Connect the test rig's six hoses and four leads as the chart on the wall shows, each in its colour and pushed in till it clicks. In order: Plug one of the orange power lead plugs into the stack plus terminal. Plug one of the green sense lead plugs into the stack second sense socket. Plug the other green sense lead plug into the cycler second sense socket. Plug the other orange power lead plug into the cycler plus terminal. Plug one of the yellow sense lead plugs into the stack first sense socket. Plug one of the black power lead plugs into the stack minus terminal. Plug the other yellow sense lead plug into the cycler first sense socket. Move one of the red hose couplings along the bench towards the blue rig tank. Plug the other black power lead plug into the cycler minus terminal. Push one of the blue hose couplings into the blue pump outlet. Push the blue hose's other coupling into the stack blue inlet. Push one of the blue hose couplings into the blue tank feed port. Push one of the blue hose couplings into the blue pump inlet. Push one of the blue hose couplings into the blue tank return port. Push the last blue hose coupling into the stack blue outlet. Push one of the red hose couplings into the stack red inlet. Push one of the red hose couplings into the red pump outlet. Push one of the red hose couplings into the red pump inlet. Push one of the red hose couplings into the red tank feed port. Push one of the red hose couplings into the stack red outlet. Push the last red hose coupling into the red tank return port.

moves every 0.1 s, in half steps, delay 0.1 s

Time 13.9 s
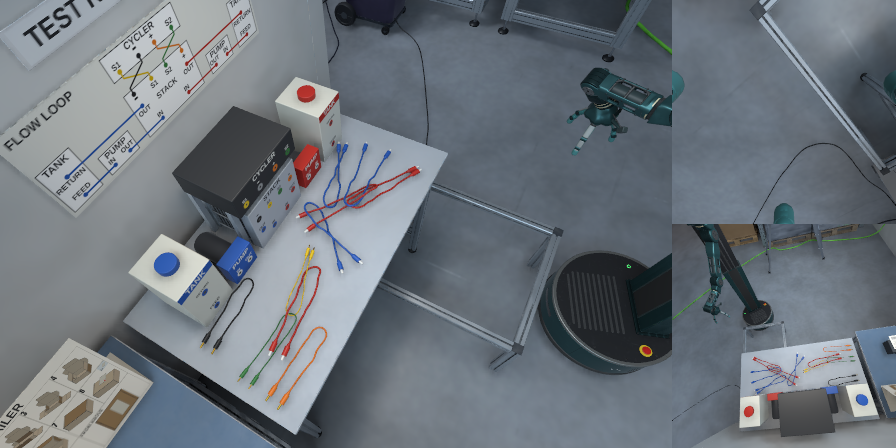C560 R698781492500600500401500516148t500416653i573542653m427542653e723709446

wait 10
Rt500506500i495497500m505497500
Rt500512500i490494500m510494500
Rt500511500i490494500m510494500
Rt500509500i491495500m509495500
Rt500506500i491495500m509495500
Rt500505500i491495500m509495500
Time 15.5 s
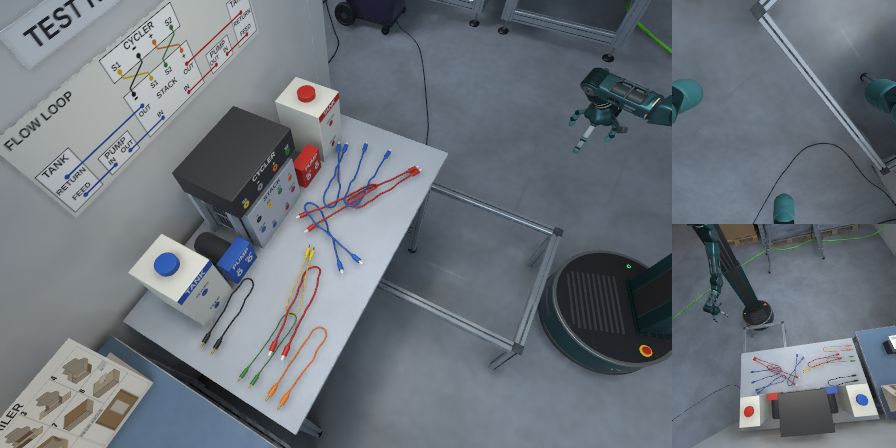C560 R698781492500600500401500516123t500430653i560535653m440535653e723709446

Rt500505500i491495500m509495500
Rt500507500i491495500m509495500
Rt500508500i491495500m509495500
Rt500508500i490494500m510494500
Rt500508500i490494500m510494500
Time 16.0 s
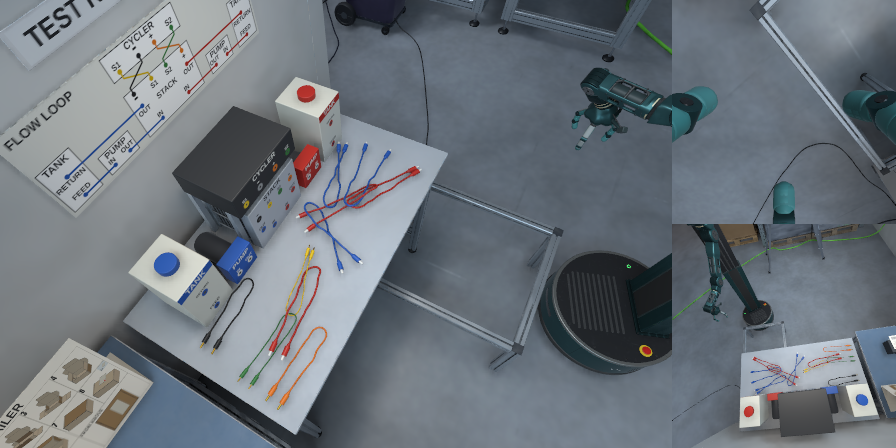C560 R698781492500600500401500516095t500440653i547527653m453527653e723709446

Rt500508500i490494500m510494500
Rt500508500i489494500m511494500
Rt500509500i489494500m511494500
Rt500512500i489494500m511494500
Rt500512500i489493500m511493500
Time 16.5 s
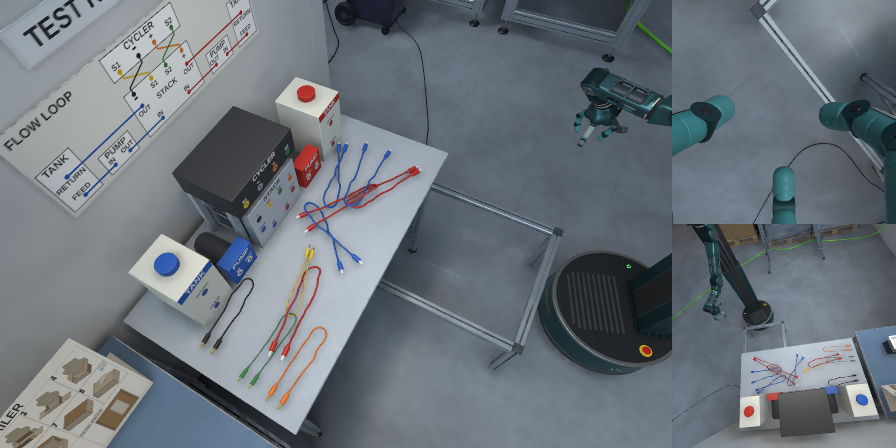C560 R698781492500600500401500516062t500453653i531518653m469518653e723709446

Rt500513500i493496500m507496500
Rt500513499i494497499m506497499
Rt500513499i496498499m504498499
Rt500505498i492495497m508495497
Rt500513494i479488489m521488489
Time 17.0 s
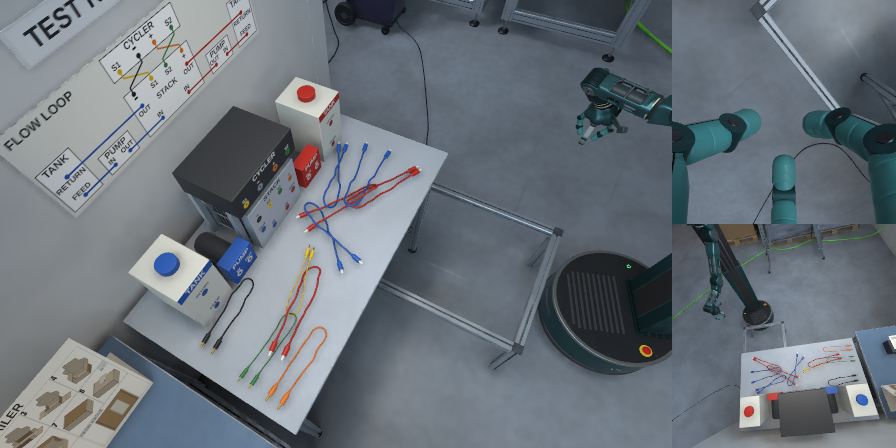C560 R698781492500600500401500516033t500474652i521512652m479512652e723709446

Rt500503501i500500501m500500501
Rt500507498i494497497m506497497
Rt500514494i488493492m512493492
Rt500498502i507504503m493504503
Rt500493504i512507506m488507506
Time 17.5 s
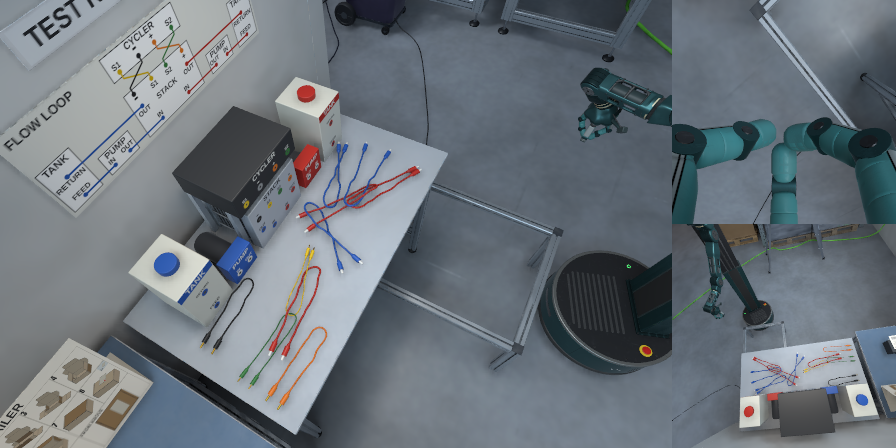C560 R698781492500600500401500516001t500488647i506504646m494504646e723709446

hold
hold
R499502497502502501500
R490516486508510507500
R481530470518520515500
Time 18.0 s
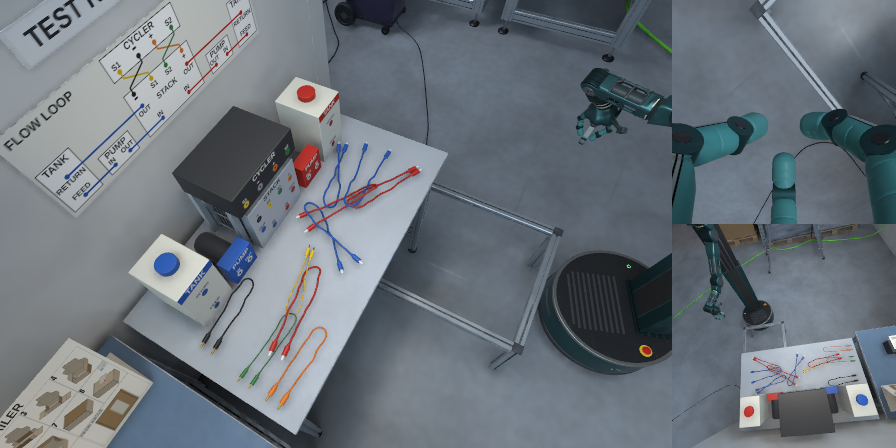C560 R698781492499600501401499517028t500478652i519511652m480511652e723709446

R469538452528532521500
R458540442531540524500
R445530437530544528500
R436516436527548529500
R434504431521552529500
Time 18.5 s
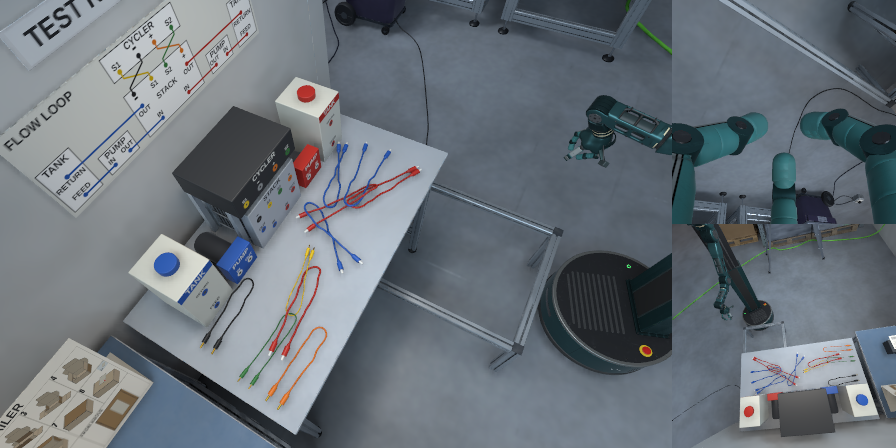C560 R687790479484594529415472544029t500478652i520511652m480511652e730721429

R437498423515554529500
R442494415509554529500
R448490404503556527500
R457488397495556524500
R464486391490554520500
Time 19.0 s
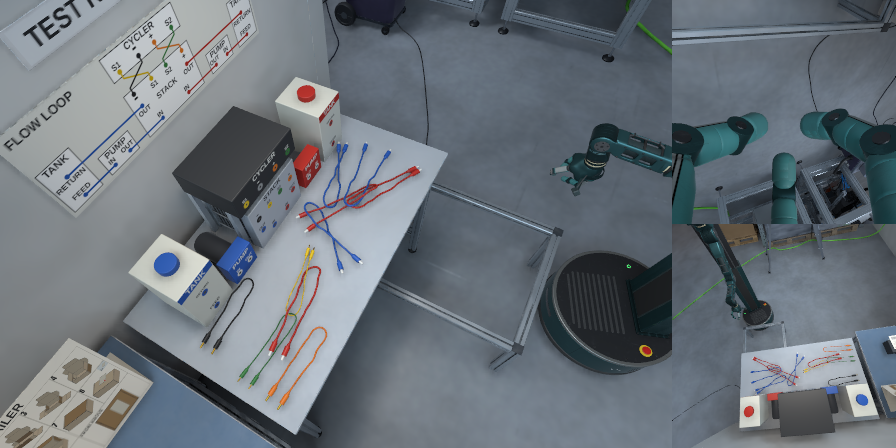C560 R671788457482586547455450574029t500478652i520511652m480511652e733726415

R471484389486550516500
R477484389482548513500
R483482391479546509500
R487480391477542504500
R492476388476540502500
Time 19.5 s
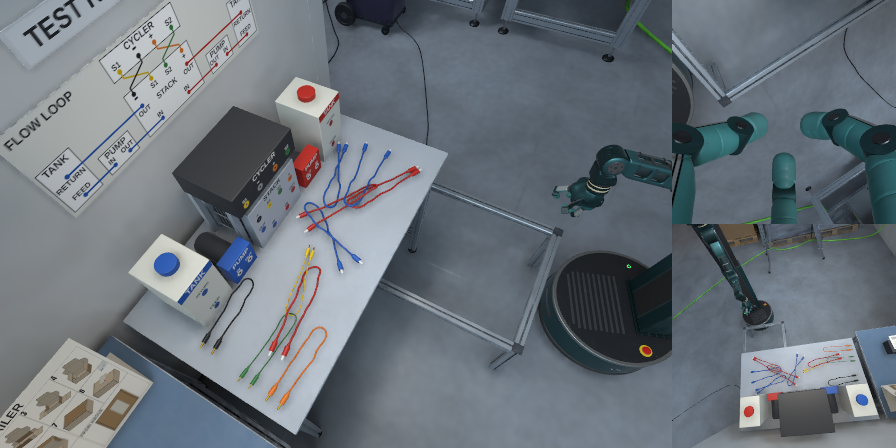C560 R665784428492591541497458591029t500478652i520511652m480511652e735728407

R496474390475538499500
R501470394472536494500
R502464396471534491500
R498454401472530490500
R496446407473528488500
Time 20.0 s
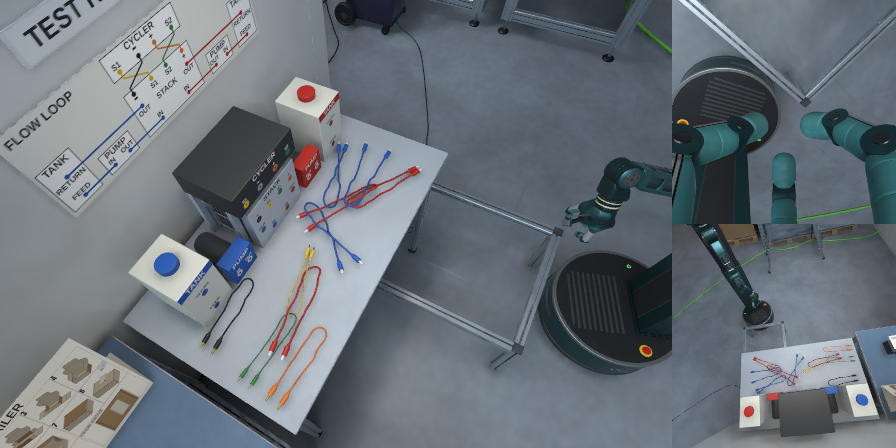C560 R666776398506598520527480594029t500478652i520511652m480511652e732727402

R493442416473526486500
R491442426474524484500
R494452442479518488500
R495466462486512493500
R498482482491506495500
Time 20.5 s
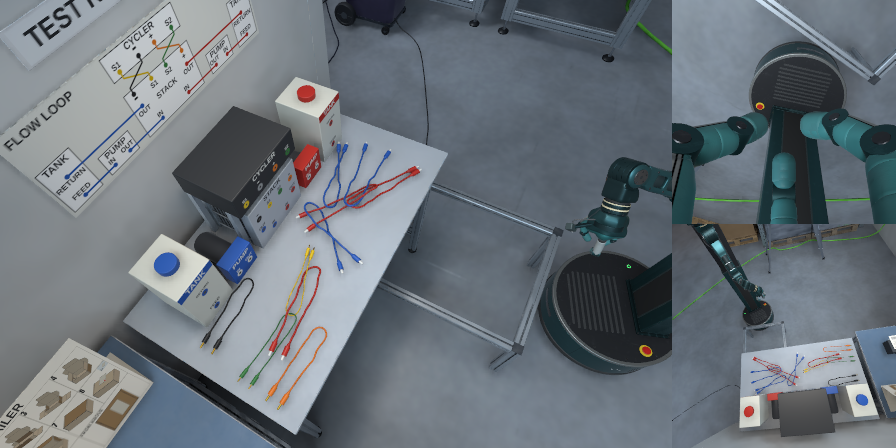C560 R665763378519598496544495590029t500478652i520511652m480511652e725724400

R500492494
hold
hold
hold
B498500505
B495500515
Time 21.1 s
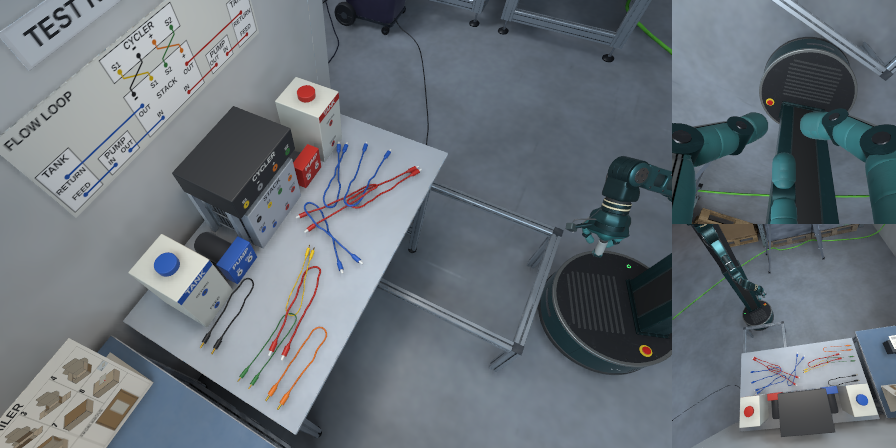C560 R664761377521598493546496589029t500478652i520511652m480511652e723724399

B491500527
B487500537
R503500497 B484499547
B481499556
B478499563
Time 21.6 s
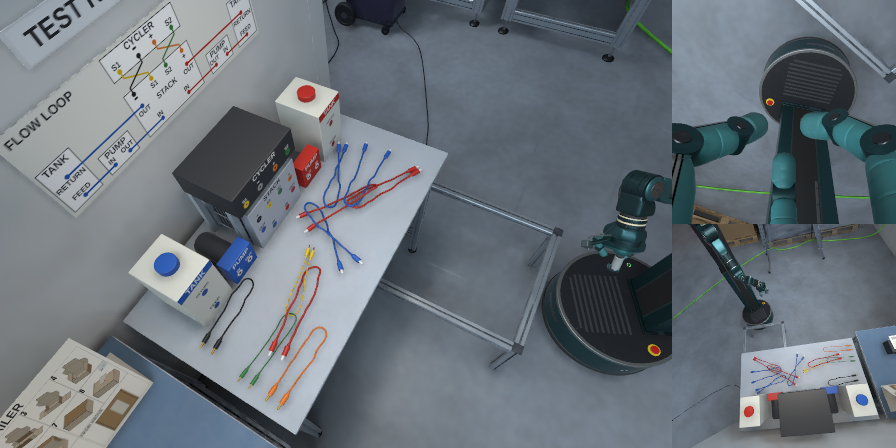C560 R672761364521598496536496593029t500478652i520511652m480511652e729724393

B475499569
R503498499 B474498576
R503498499 B473498580
B472498581
B470498582
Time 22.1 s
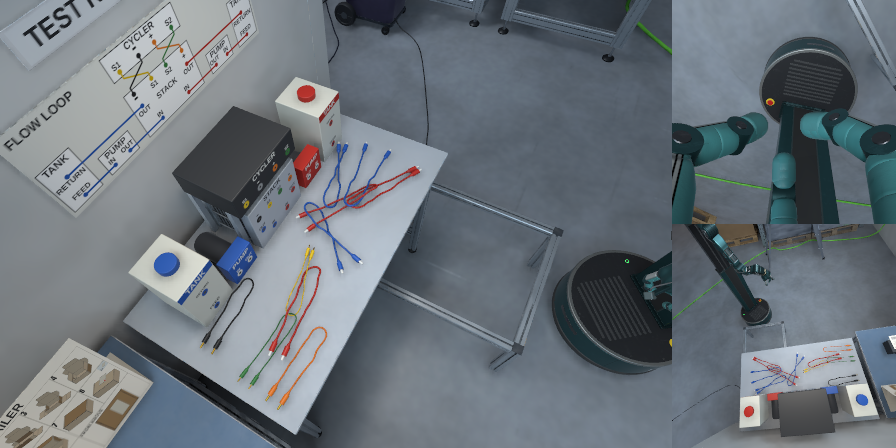C560 R698761337522598501511496599029t500478652i520511652m480511652e745724379

B471498582
B472498580
B473498577
B474498573
B477498566
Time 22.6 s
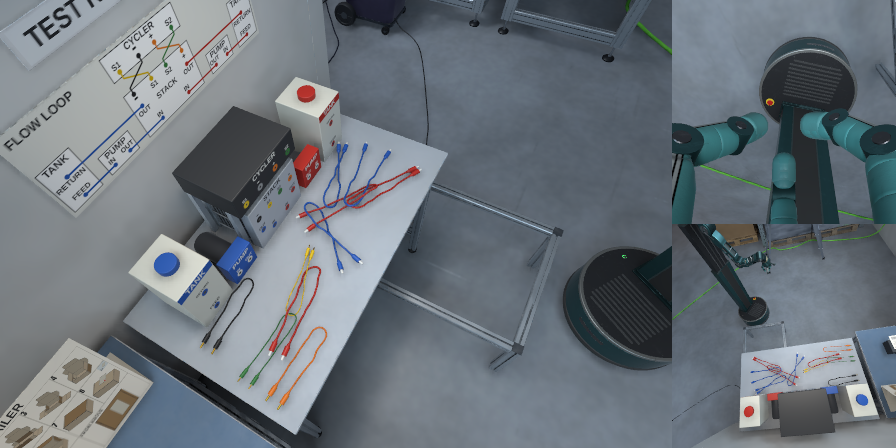C560 R734761315520598508482496598029t500478652i520511652m480511652e767724369

B480498558
R497500501 B483499548
B486499539
B489499530
B493499519
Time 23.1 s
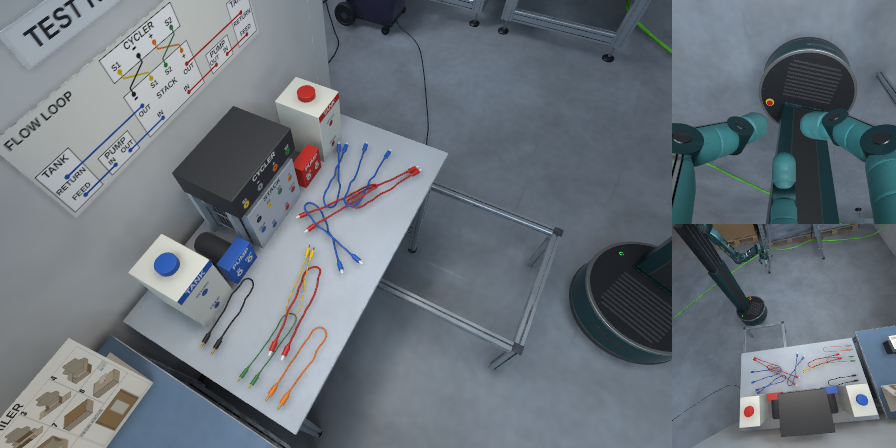C560 R762761307518598512462496592029t500478652i520511652m480511652e783724367

R497500501 B498499508
B505499506
R496502499500500500500 B514500513
B526500525
B537501537
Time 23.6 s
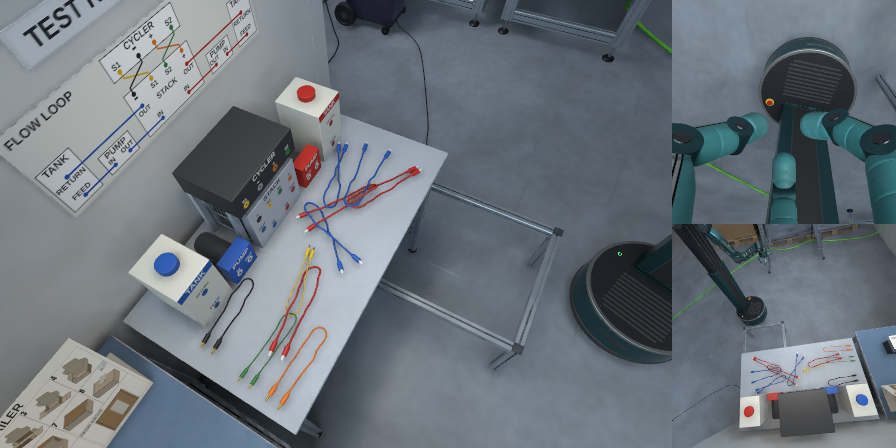C560 R767760305517598512458496591029t500478652i520511652m480511652e785724364

B547502547
B554502554
R500502496 B561503558
B566504563
R503500499 B569504566
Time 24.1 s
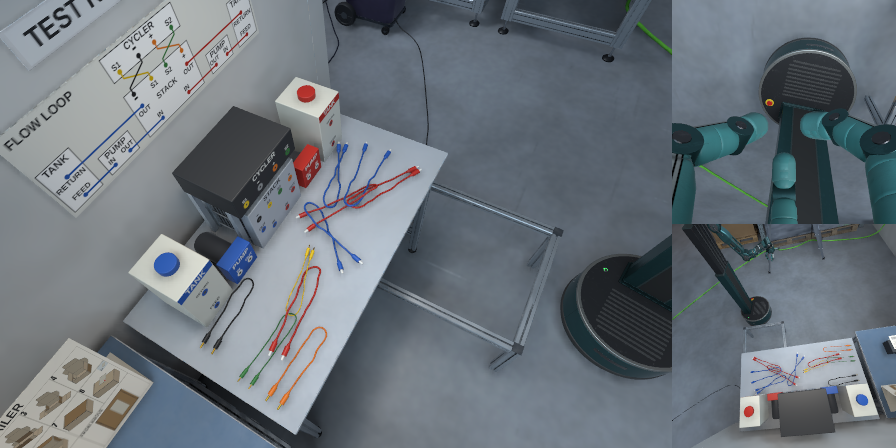C560 R767761278515598515444496583029t500478652i520511652m480511652e775724341

B569504565
B568504565
B564504561
B559504556
B552503549
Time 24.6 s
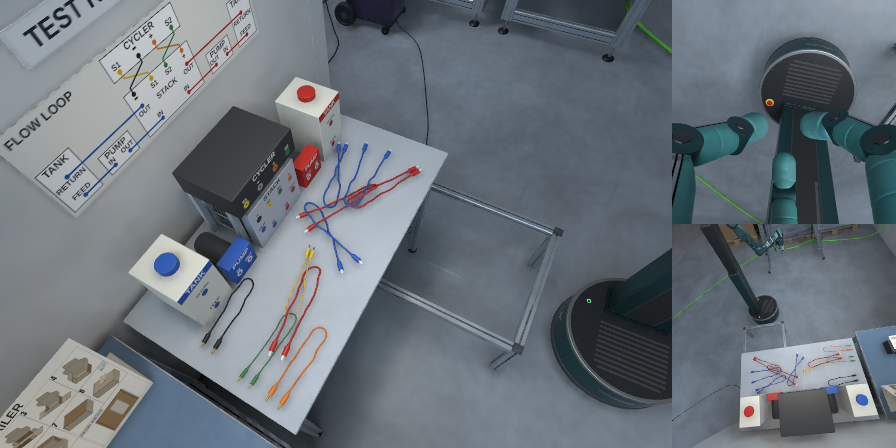C560 R775761242512598518426496567029t500478652i520511652m480511652e769724305

B544503540
B534502530
R500498504 B523501519
R499498504 B512501508
R498496506 B505501500
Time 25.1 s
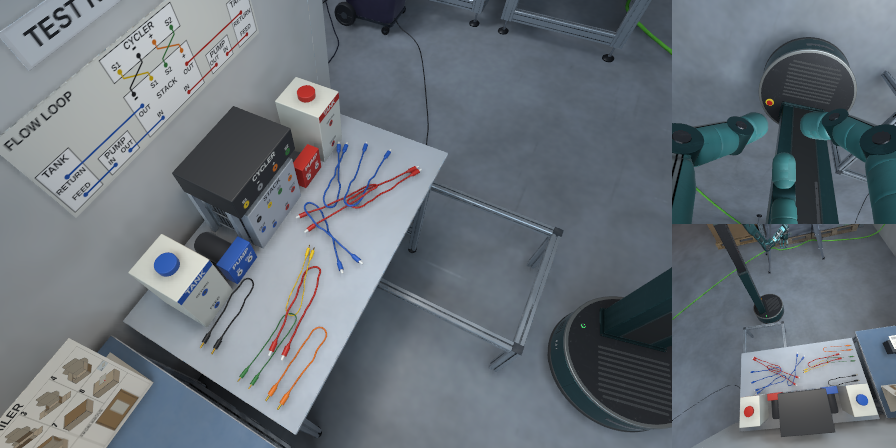C560 R785761221509598520418496557029t500478652i520511652m480511652e770724284

B504501495
B509501490
B514501485
B520501479
R496504492 B524500474
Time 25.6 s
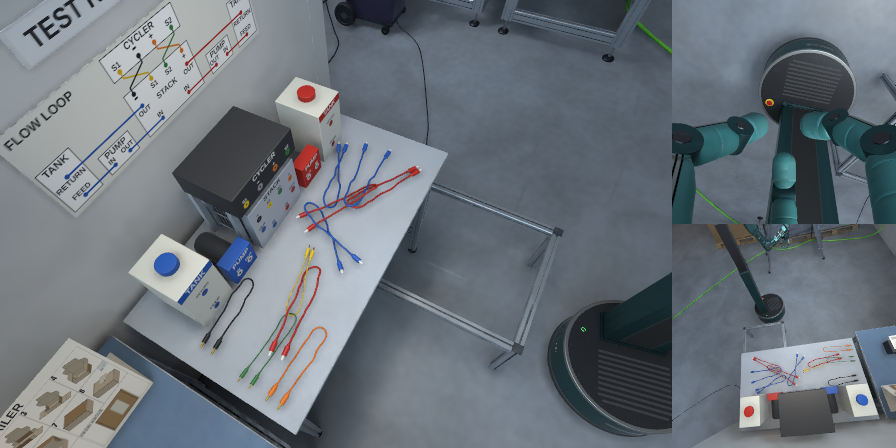C560 R781760219509598519419496558029t500478652i520511652m480511652e767724280

B529500469
B534500464
B538499460
B542499454
R497502497 B546498451
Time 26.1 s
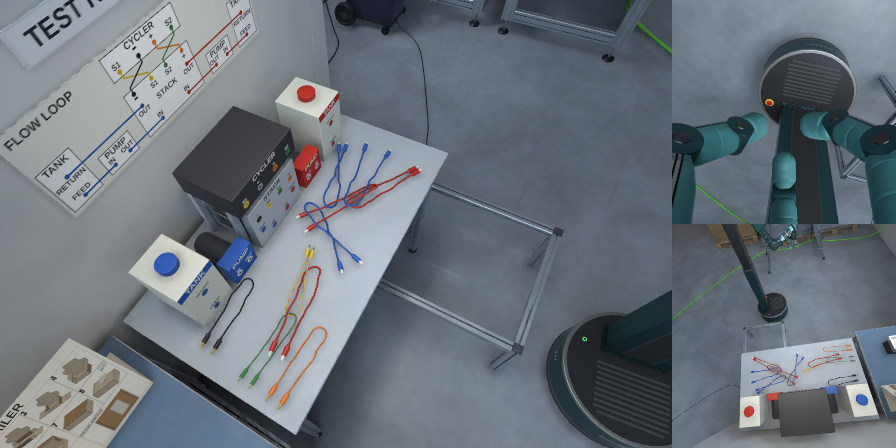C560 R763761204511598518425496566029t500478652i520511652m480511652e756724266

B550498448
B553497444
B557497441
R497500501 B560496438
B564496436
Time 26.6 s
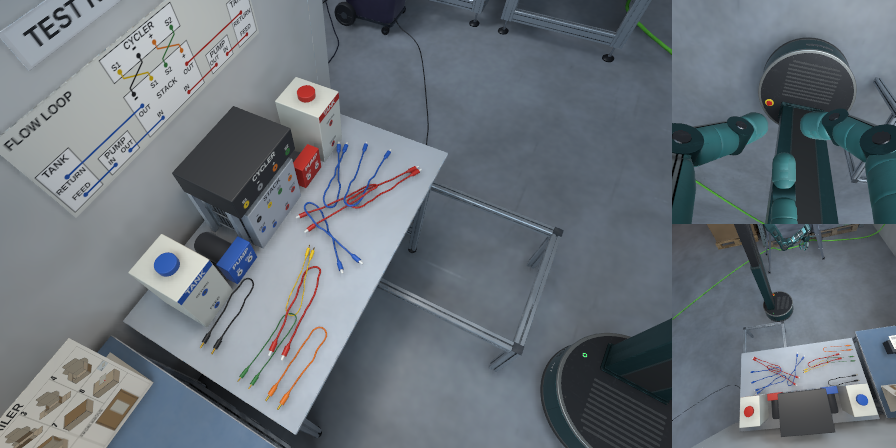C560 R729761183514598516438496579029t500478652i520511652m480511652e733724246

B566495434
B568495433
B571495431
B573495431
B575494429
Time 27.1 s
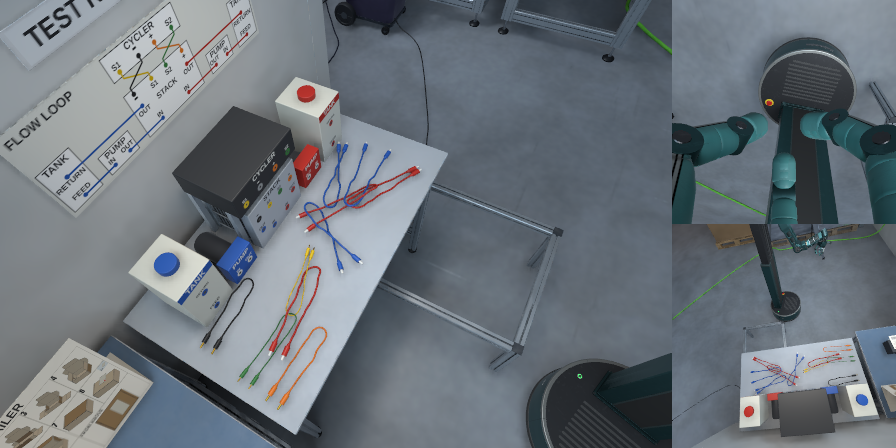C560 R680761167518598512459496591029t500478652i520511652m480511652e699724227

B575494428
B576494428
B577494428
B578494427
B578494427
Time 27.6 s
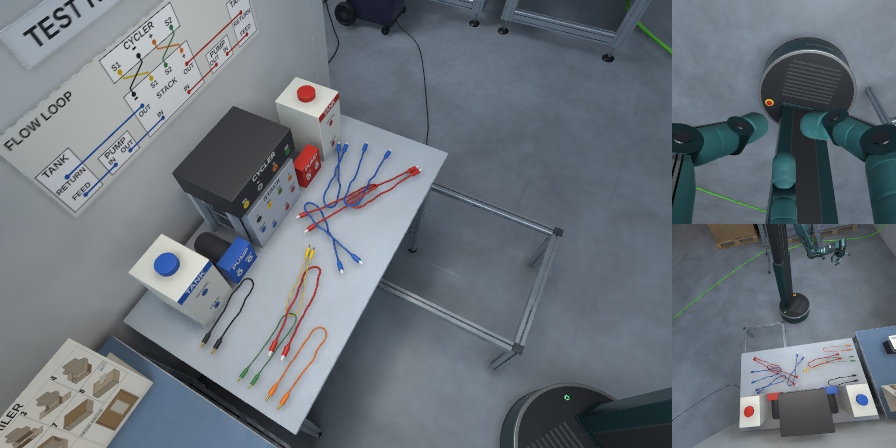C560 R621761163520598507485496599029t500478652i520511652m480511652e656724216

B578494427
B577494428
B576494429
B575494430
B574494431
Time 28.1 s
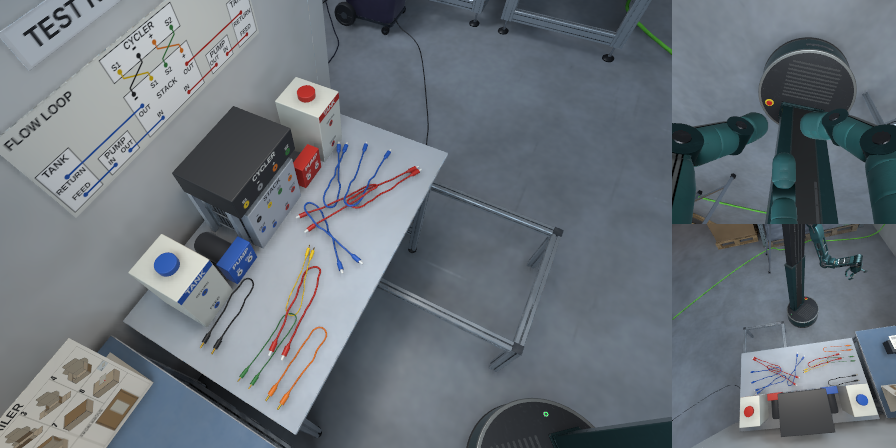C560 R562761175522598501512496599029t500478652i520511652m480511652e610724217

B572495433
B571495435
B568495436
B565495439
B562496443
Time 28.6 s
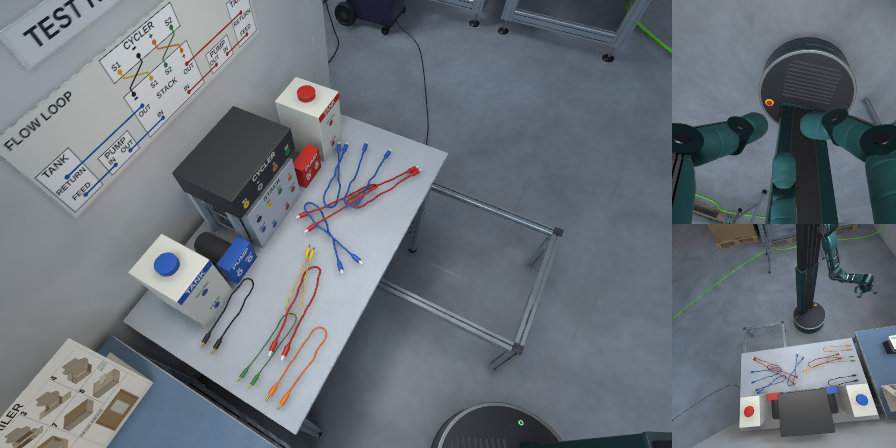C560 R513761200521598496537496593029t500478652i520511652m480511652e569724228

B560496447
B556497449
B553497453
B549497457
B546498460
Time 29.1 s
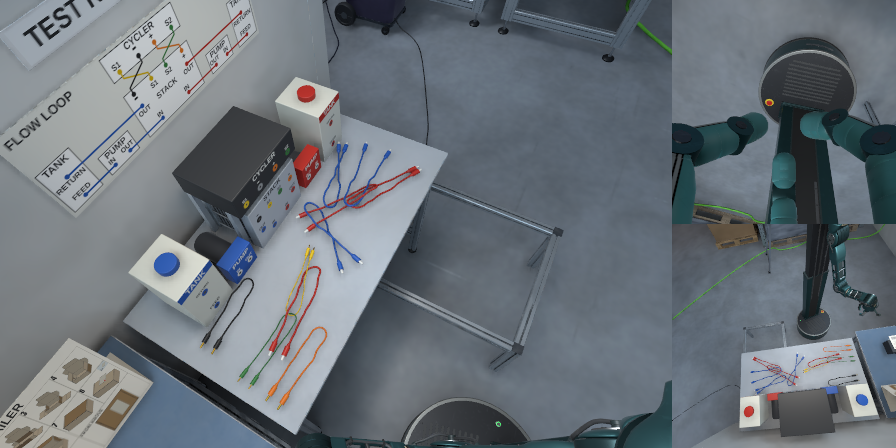C560 R478761230520598491556496583029t500478652i520511652m480511652e539724246

B541498465
B537499469
B533499473
R503498497 B528499477
B524499481
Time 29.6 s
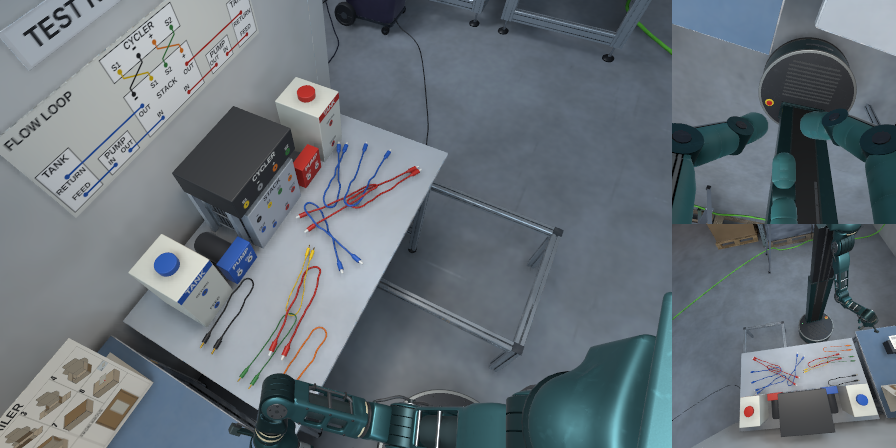C560 R458761255518598488567496574029t500478652i520511652m480511652e521724261

B519500486
B515500490
B509500492
B505500495
hold
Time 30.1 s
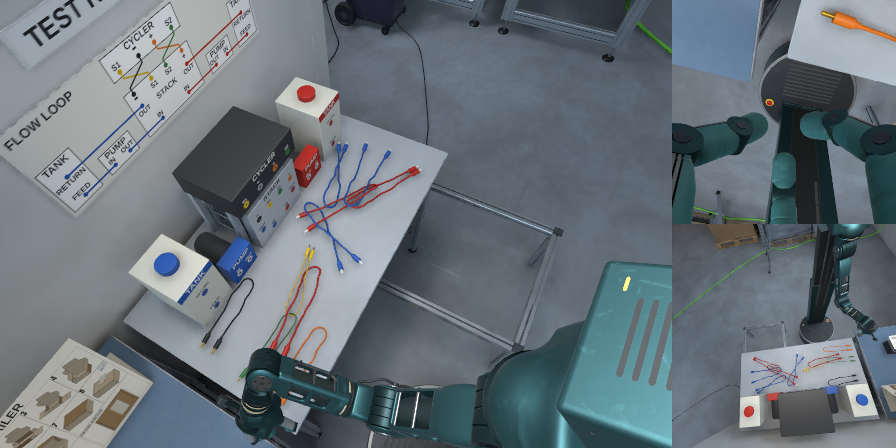C560 R450761265518598487571496570029t500478652i520511652m480511652e513724268

hold
hold
hold
hold
hold
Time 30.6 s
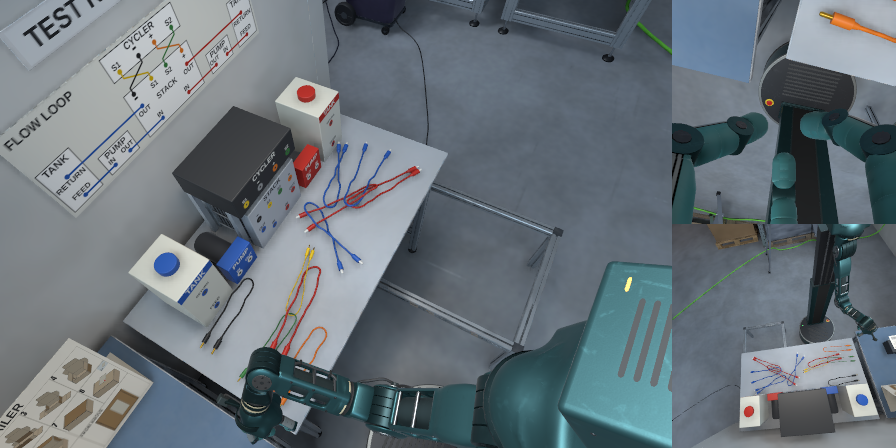C560 R450761265518598488571496570029t500478652i520511652m480511652e513724268

hold
hold
B500500499
B503500493
B507500481
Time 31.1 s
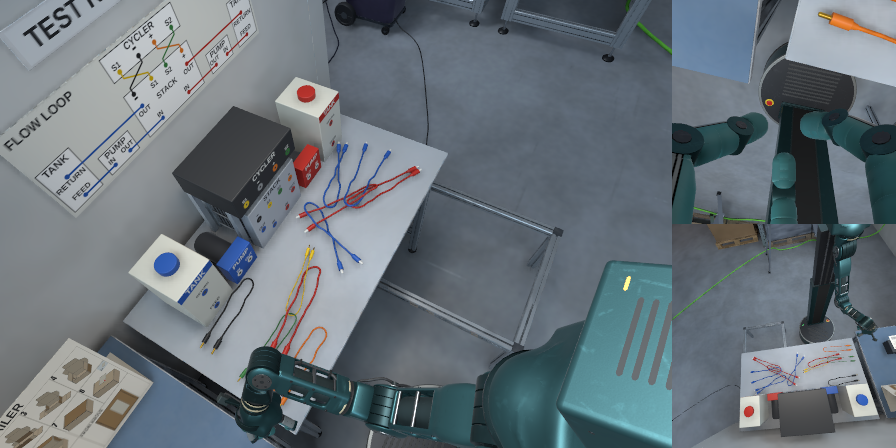C560 R450761266517598488571496570029t500478652i520511652m480511652e513724268

B512500468
R498502506 B516499457
B521499446
B524499438
B526499432
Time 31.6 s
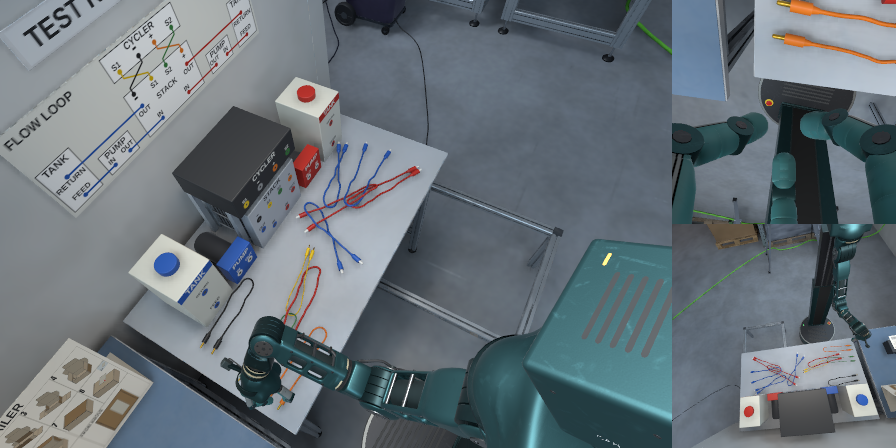C560 R447761285516598486580496560029t500478652i520511652m480511652e510724279

B527498426
B528498423
R501500503 B528498423
B528498426
B526498430
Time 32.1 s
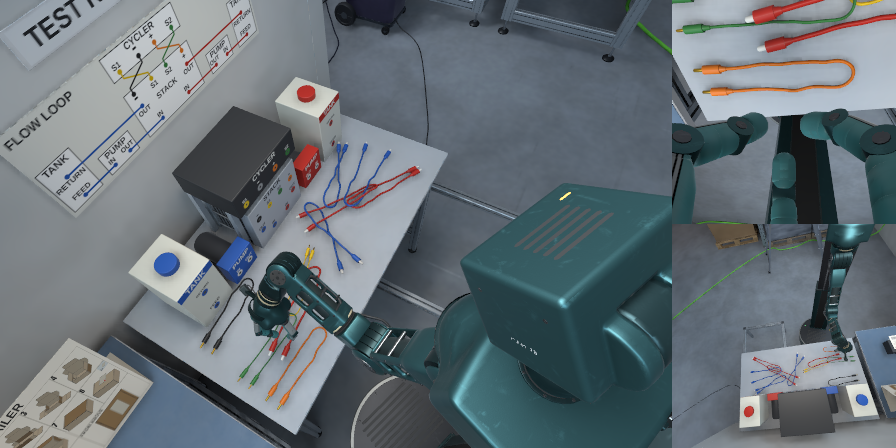C560 R449761324511598482593496536029t500478652i520511652m480511652e509724302

B523499436
R501498498 B520499445
B516499454
B512499466
R500498496 B507500479
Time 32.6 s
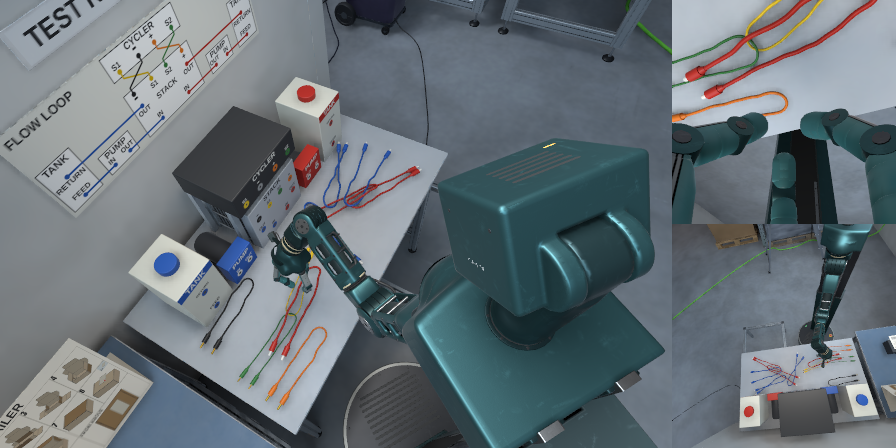C560 R459761355507598479599496515029t500478652i520511652m480511652e512724320

B503500490
R498500495 B502500489
B505500478
R502500501 B509499465
B512499454
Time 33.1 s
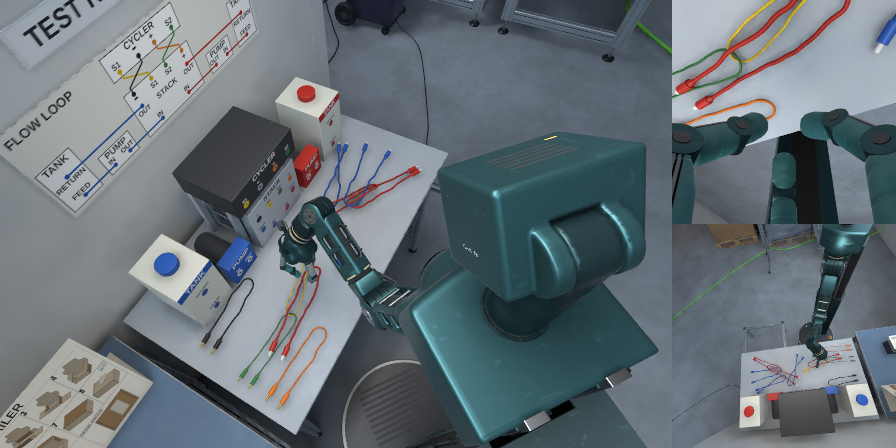C560 R462761361506598480600496509029t500478652i520511652m480511652e513724324

B516499445
B518499436
R501500503 B520498430
B521498425
B522498424
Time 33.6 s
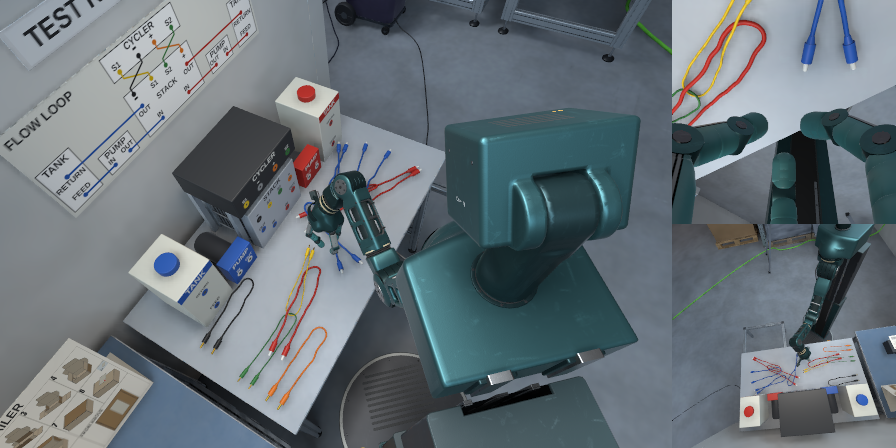C560 R481761385501598478599496488029t500478652i520511652m480511652e522724337

B521498424
B521498426
B520498429
B518498436
B515499444
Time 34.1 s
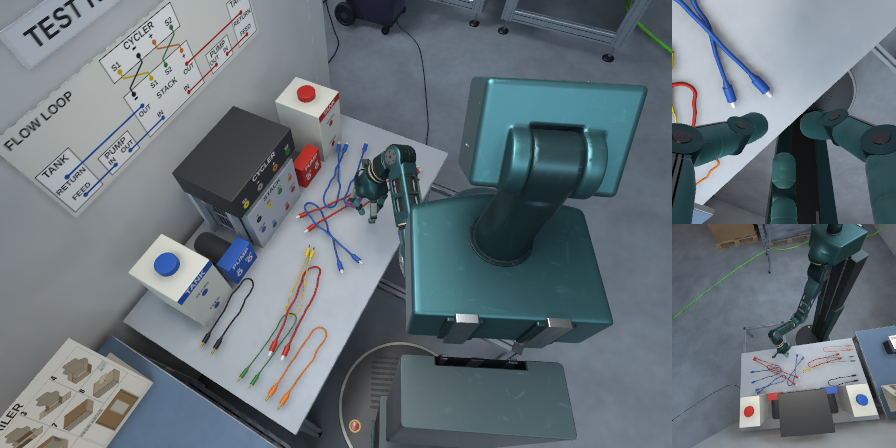C560 R511761409495598479592496461029t500478652i520511652m480511652e537724352

B512499455
B509499465
R497500497 B506499476
hold
R496500499
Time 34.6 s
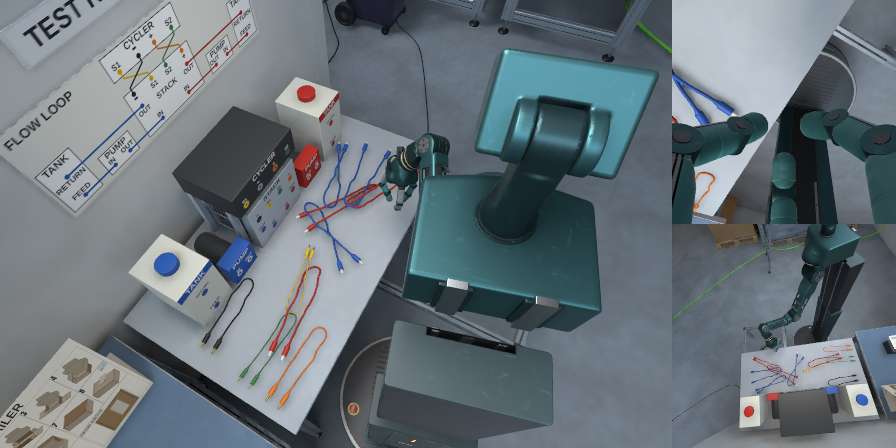C560 R529761418492598480585496447029t500478652i520511652m480511652e547724357

hold
hold
hold
hold
hold
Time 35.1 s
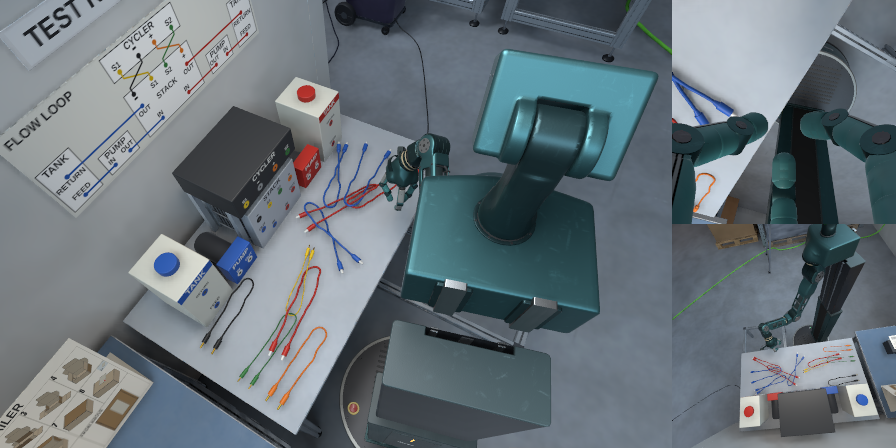C560 R529761418492598480585496447029t500478652i520511652m480511652e547724357

hold
hold
R480498486502494501500 B500500500
R457496471502486501500i499499500m501499500
R433496452504478500500t500503499i495497498m505497498
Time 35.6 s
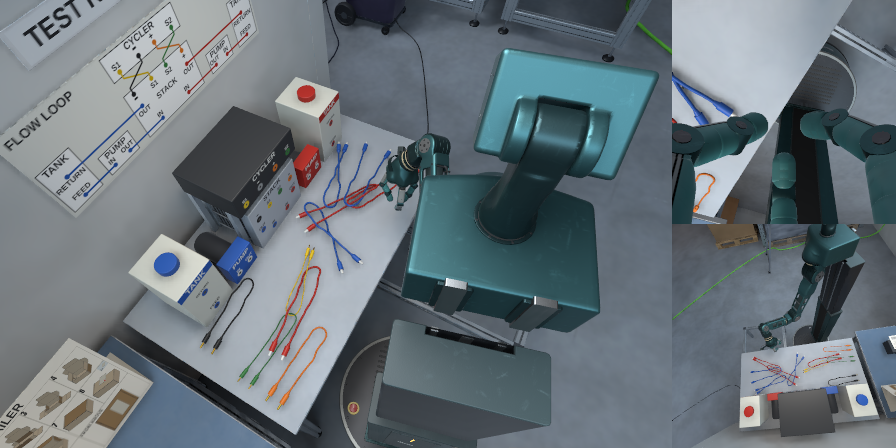C560 R528761417492598480585497448029t500478652i520511652m480511652e546724357

R415494441506474500500t500499500i499500500m501500500
R407494429506470502500t500500501
R406494425503468503500t500499501
R412494420503468503500
R416492416505466504500
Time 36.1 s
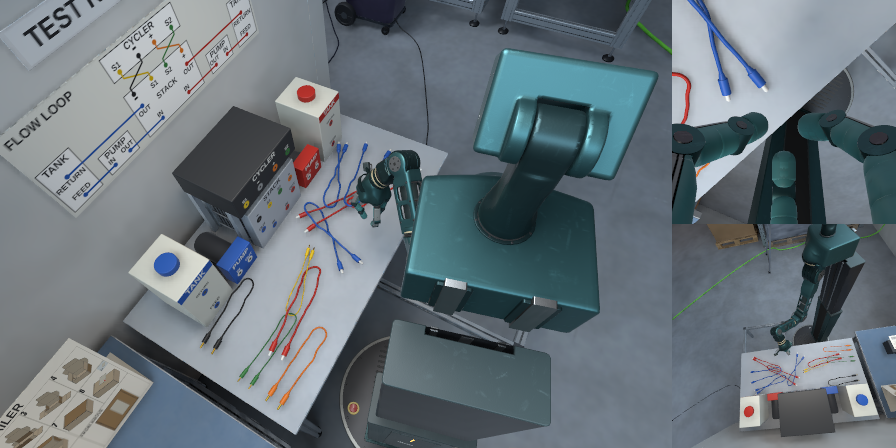C560 R507759401496599484596499470027t500478653i518511652m482511652e540728346

R419492412504466506500
R420492411504466506500
R421492409504466506500
R423492408504466506500
R426494406502466505500
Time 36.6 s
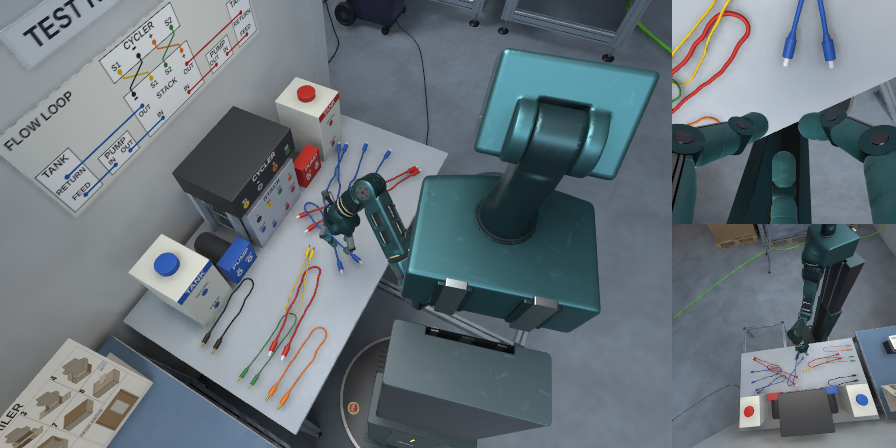C560 R485757378497599488600503501027t500478653i519511652m481511652e536730336

R426494406502466507500
R429494405502466507500
R429492403502466507500
R431492404502466507500
R432492402499466508500
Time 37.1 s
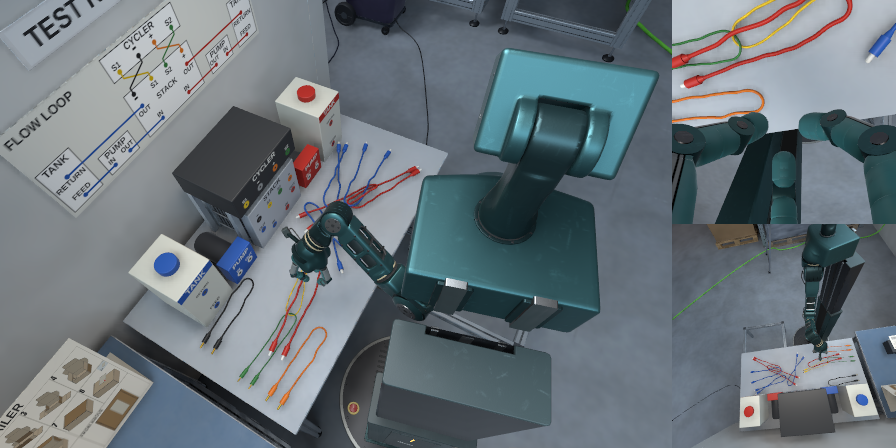C560 R467756353496599490594507532027t500478653i519511652m481511652e532731330

R433492400499466508500
R435492399499466508500
R440492397499466508500
R443492396499466508500
R447492395499468508500
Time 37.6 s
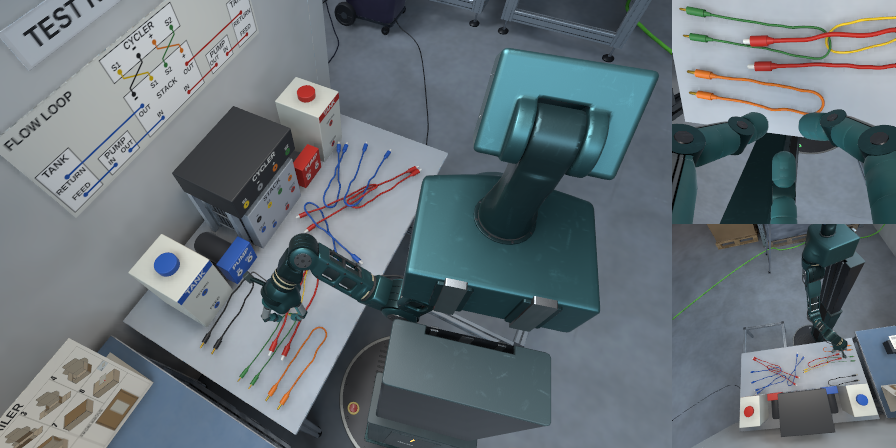C560 R450754326494599490579511560027t500478653i519511652m481511652e523729326

R454492395497468507500
R461494398497470507500
R467494405498472506500
R475494423496478505500
R483494447497484503500
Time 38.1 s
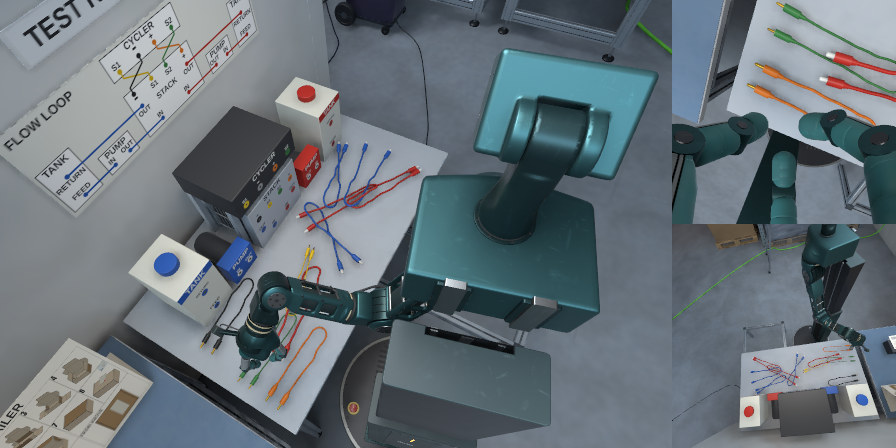C560 R439752299492599487559515580027t500478653i519511652m481511652e514726320

R493498474
R498500493499498502500
hold
hold
R500500500
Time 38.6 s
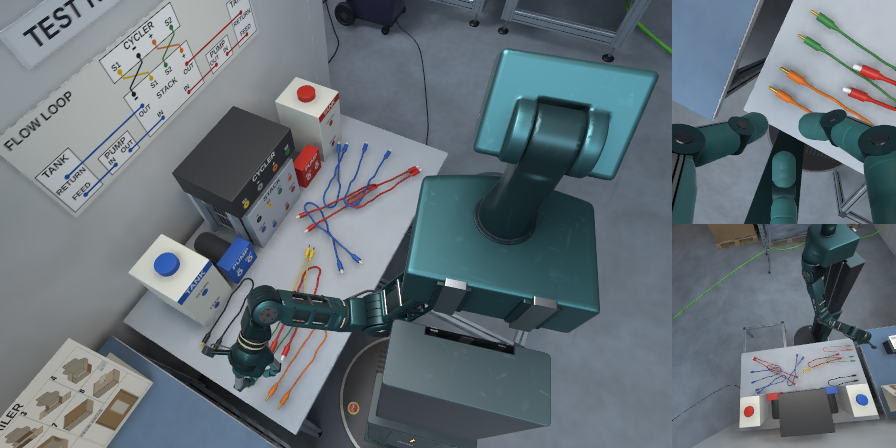C560 R437752292491599486552517584027t500478653i519511652m481511652e511725318

R500506500e500506500
R500518500e500520500
R500534500e498534499
R500544500e500542500
R500554500e504544501
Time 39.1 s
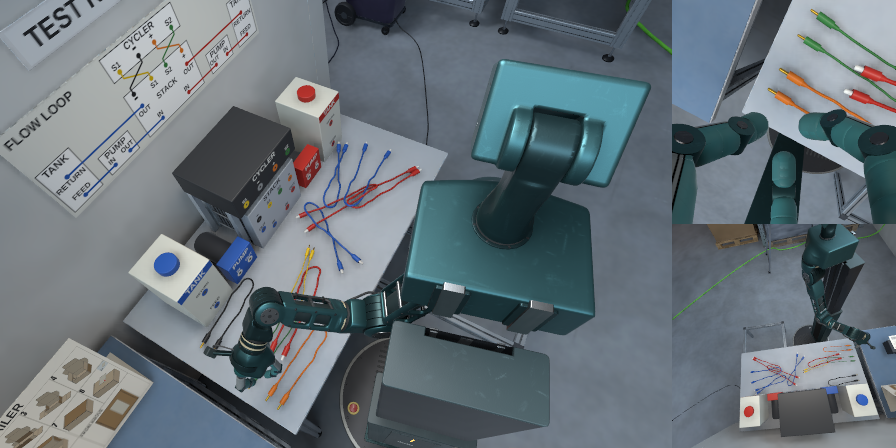C560 R437756292491599485552517583027t500478653i519511652m481511652e511729318

R500550500e502544501
R500546500e500544500
R500542500e500544500
R500542500e500542500
R500542500e500542500
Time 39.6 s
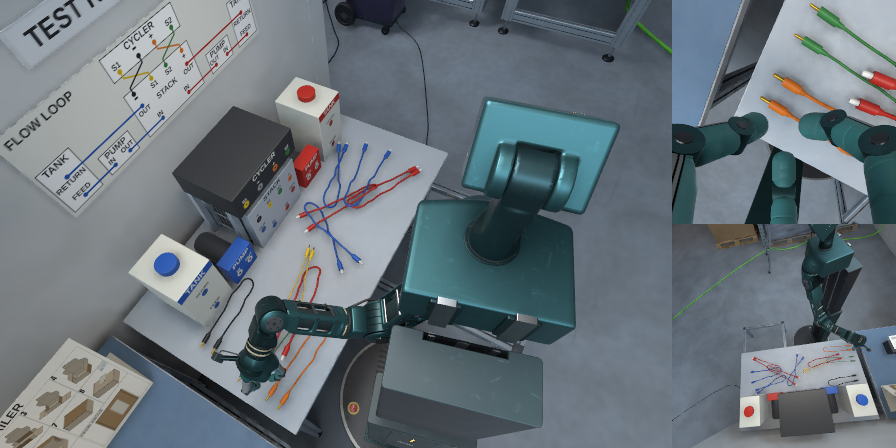C560 R437768292491599485552517583027t500478653i519511652m481511652e512741318

R500540500e498542499
R500540500e500542500
R500540500e500542500
R500542500e500542500
R500540500e500542500
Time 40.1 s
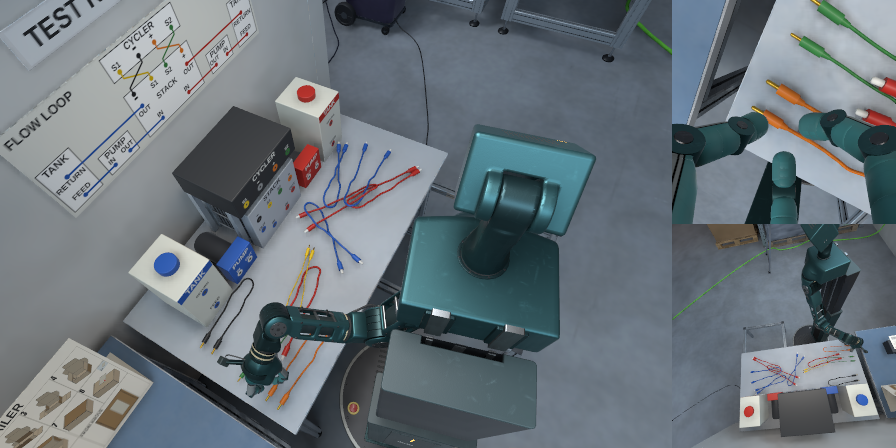C560 R436779292491598485552517583027t500478653i519511652m481511652e512752318

R500532500e496540500
R500518500e496530500
hold
R500500500
hold
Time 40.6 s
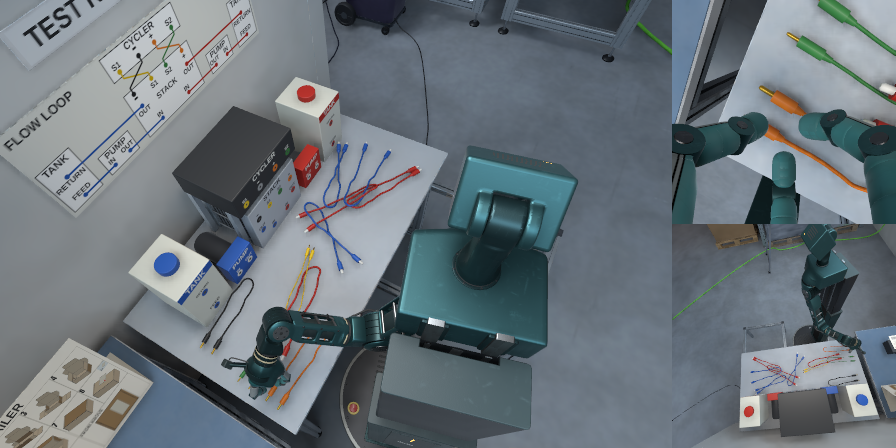C560 R436786292491599485552517583027t500478653i519511652m481511652e511760318

hold
hold
R498524495
R495548490
R496560488
